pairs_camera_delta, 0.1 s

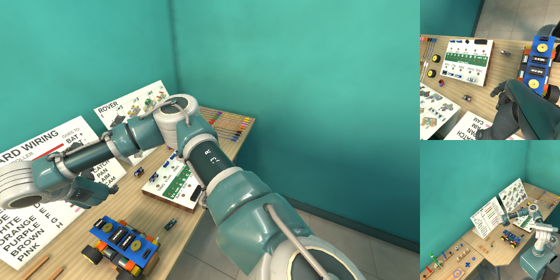R -331 121 568, -29 -12 95, 68 67 29, 51, tips 15 2 124, 15 91 125, 6 43 74, -10 40 66, -21 39 59. Base. Head -53 37. Camera 1384, 0 -80 -60

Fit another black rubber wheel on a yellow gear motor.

position x=+0 y=+0 z=+0 rotation rx=+0.1 ry=+0.0 rz=+0.0 grip=-1 thumb thumb_x=+0 thumb_y=+0 thumb_z=+0 index index_x=+0 index_y=+0 index_z=+0 middle middle_x=+0 middle_y=+0 middle_z=+0 ring ring_x=+0 ring_y=+0 ring_z=+0 little little_x=+1 little_y=+0 little_z=-1 | base forward=+4 left=-12 turn_left=+0.4 | head pan=+0.2 tilt=+0.1
